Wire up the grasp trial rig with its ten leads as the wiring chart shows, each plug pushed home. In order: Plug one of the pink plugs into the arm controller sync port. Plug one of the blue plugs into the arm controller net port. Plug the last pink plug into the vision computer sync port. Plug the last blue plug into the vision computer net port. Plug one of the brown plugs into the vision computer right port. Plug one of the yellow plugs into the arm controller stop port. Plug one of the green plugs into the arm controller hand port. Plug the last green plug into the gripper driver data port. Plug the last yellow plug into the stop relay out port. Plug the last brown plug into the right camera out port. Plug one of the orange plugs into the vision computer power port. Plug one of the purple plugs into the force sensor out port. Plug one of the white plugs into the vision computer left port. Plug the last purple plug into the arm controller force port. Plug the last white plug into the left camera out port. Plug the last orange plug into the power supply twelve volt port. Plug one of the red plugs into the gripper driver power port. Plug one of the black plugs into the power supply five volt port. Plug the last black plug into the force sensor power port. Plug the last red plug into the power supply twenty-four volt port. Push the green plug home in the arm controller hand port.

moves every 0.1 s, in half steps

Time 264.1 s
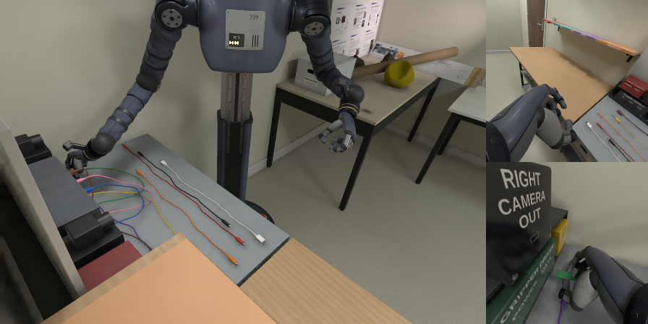C537 R347686466463588470429494570005t518532606i518560608m507545563r490542556l478542551e413614530 L572625442429565471462500593013t517473607i517433608m506456574r490460566l479461560e595603559

hold
hold
R500500500499500502500 L500500500500504500500
L500500500500510500500
R501498498499500502500 L501500498500514500500
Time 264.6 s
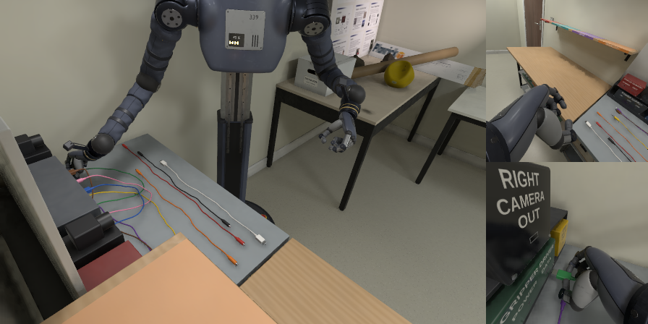C537 R347686467462587470429494570005t518532606i518560608m507545563r490542556l478542551e414614530 L572625442428565474466500594013t517473607i517433608m506456574r490460566l479461560e597602558

R501498498499500504500 L501498496500520500500
R499500498497500503500 L501500496500526500500
R499500498497500503500 L501500496500528500500
R499500496497502503500 L501500496500530500500
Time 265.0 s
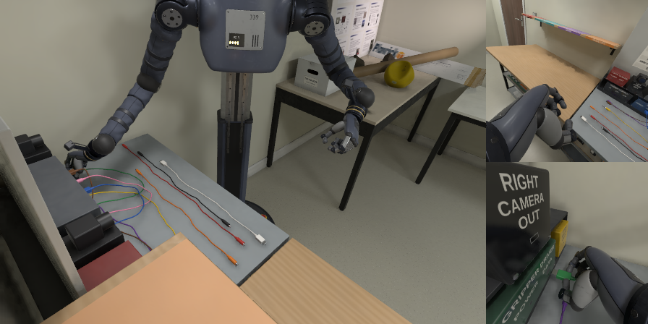C537 R346686466460586468429493570005t518532606i518560608m507545563r490542556l478542551e414614530 L572625442425565487483500599013t517473607i517433608m506456574r490460566l479461560e607599552

R501500496497502503500 L501500496500530500500
R501498498499500504500 L501500496500526500500
R498498499499500504500 L501500498500522500500
L501498498500516500500
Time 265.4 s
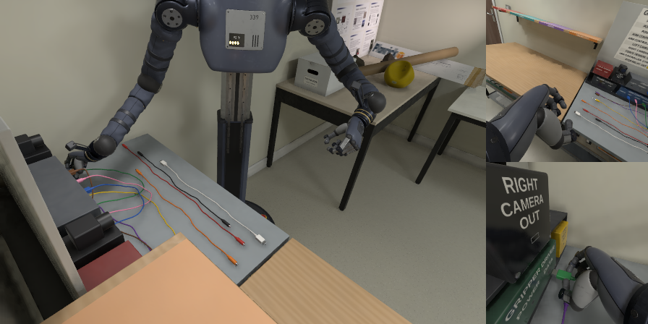C537 R346686465458584467430492571005t518532606i518560608m507545563r490542556l478542551e415615529 L572625442424565502503500600013t517473607i517433608m506456574r490460566l479461560e614598545

R498500499498500501500 L501498498500512500500
hold
hold
hold
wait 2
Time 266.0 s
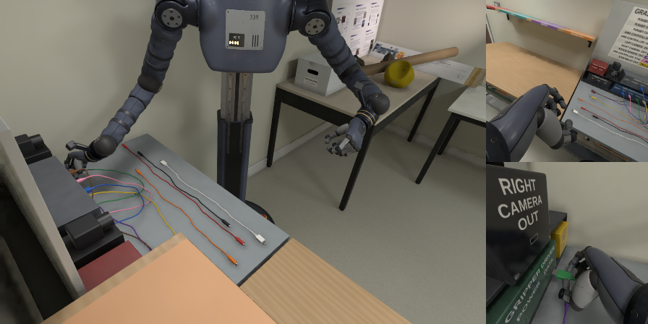C537 R346686465457584466430492571005t518532606i518560608m507545563r490542556l478542551e415615529 L572625442424565506508500600013t517473607i517433608m506456574r490460566l479461560e615597542

hold
R499500498
R499500496
R499500496
R499500498
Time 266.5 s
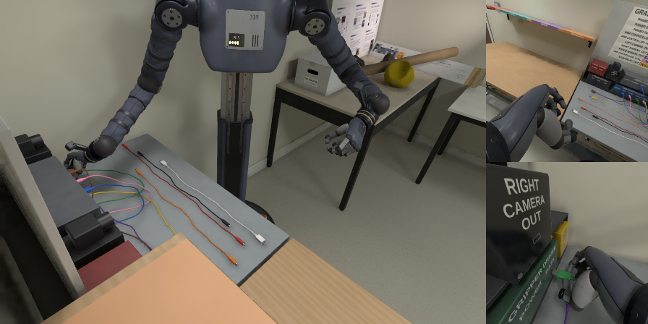C537 R346686465457584466430492571005t518532606i518560608m507545563r490542556l478542551e415615529 L572625442424565506508500600013t517473607i517433608m506456574r490460566l479461560e615597542

R497500497
R497500497
R497500497
R497498497
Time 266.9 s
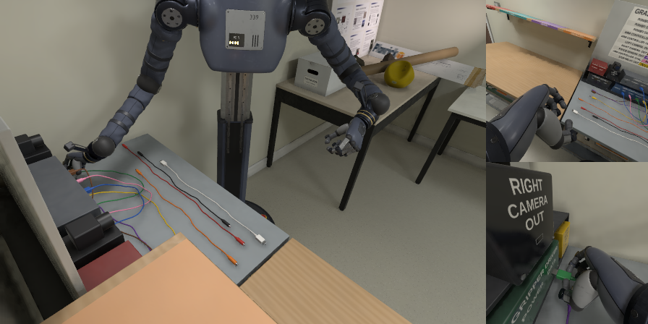C537 R345686464457584466430492571005t517532606i518560608m507545563r490542556l478542551e415615528 L572625442424565506508500600013t517473607i517433608m506456574r490460566l479461560e615597542

hold
R499500498
R497500497
hold
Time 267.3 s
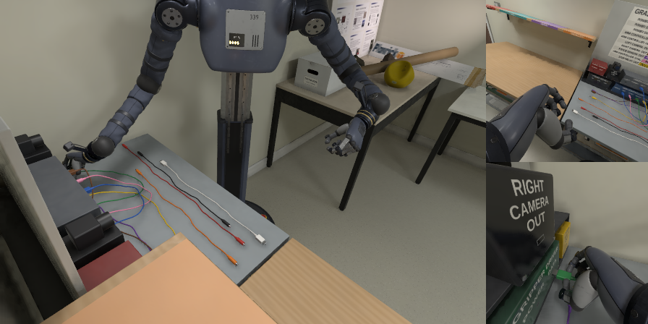C537 R345686464457584466430492571005t517533606i518560608m507545563r490542556l478542551e414615528 L572625442424565506508500600013t517473607i517433608m506456574r490460566l479461560e615597542

R495498495
R495500495
R500500500
R502500501
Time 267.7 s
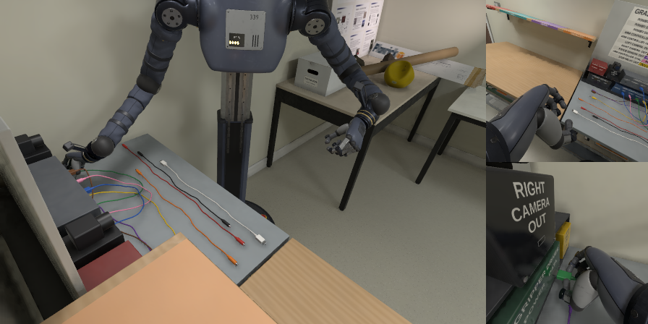C537 R345686464457584466430492571005t517533606i518560608m507545563r490542556l478542551e414615528 L572625442424565506508500600013t517473607i517433608m506456574r490460566l479461560e615597542

hold
hold
hold
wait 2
Rt501510495i502489494m500500501l500500501
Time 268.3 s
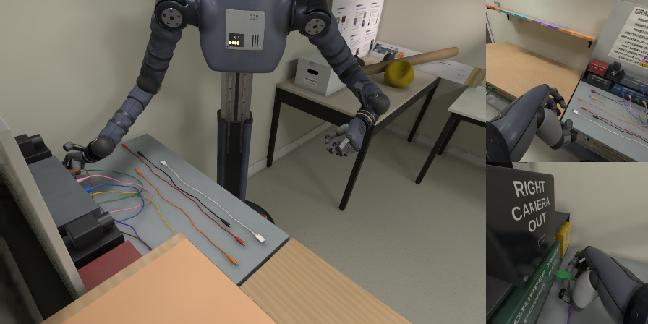C537 R345686464457584466430492571005t517533606i518560608m507545563r490542556l478542551e414615528 L572625442424565506508500600013t517473607i517433608m506456574r490460566l479461560e615597542

R498502499t502515492i503484490
Rt503516492i504483490r500501500
Rm500500499
R499498498
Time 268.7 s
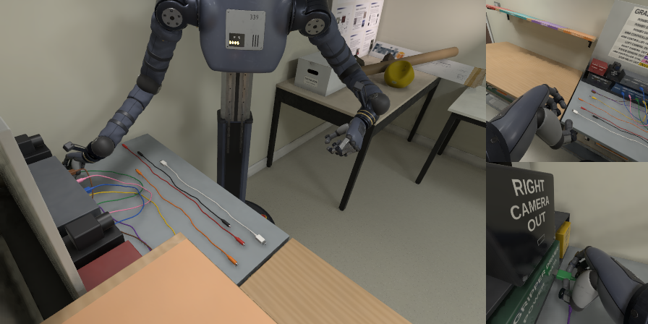C537 R345686464457584466430492571005t517533606i518560608m507545563r490543556l478542551e414615528 L572625442424565506508501600013t517473607i517433608m506456574r490460566l479461560e615597542

Rt502517491l500500499
R497500497
hold
hold
R497500495
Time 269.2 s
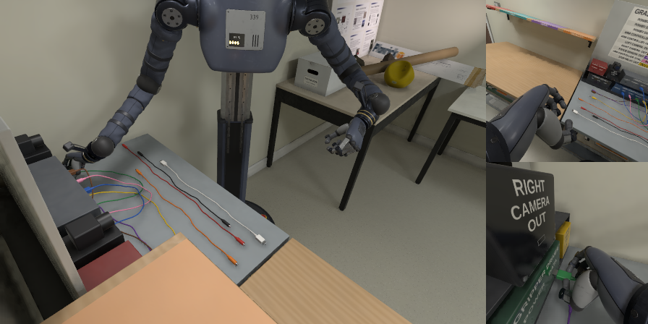C537 R345686464457584466430492571005t517533606i518560608m507545563r490543556l478542551e414615527 L572625442424565506508501600013t517473607i517433608m506456574r490460566l479461560e615597542

hold
hold
hold
R495500495
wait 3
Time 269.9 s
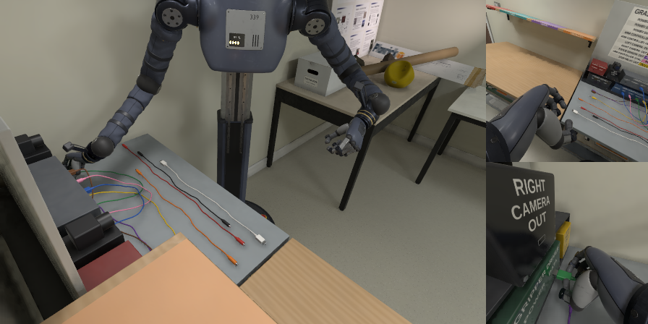C537 R344686464457584466430492571005t517533606i518560608m507545563r490543556l478542551e414615527 L573625442424565506508501600013t517473607i517433608m506456574r490460566l479461560e615597542

R493500494
hold
R494498492
R492500490
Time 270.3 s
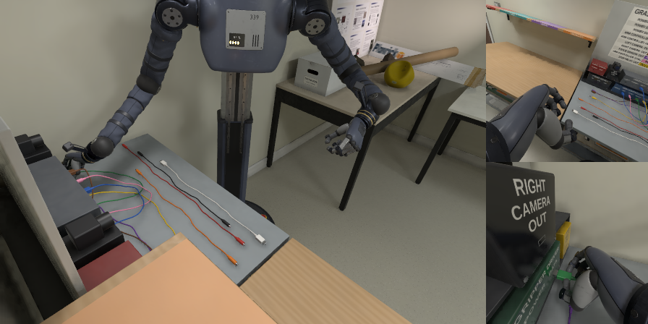C537 R344686463457584466430492571005t517533606i518560608m507545563r490543556l478542551e414615527 L573625442424565506508501600013t517473607i517433608m506456574r490460566l479461560e615597542

R492500492
hold
hold
hold
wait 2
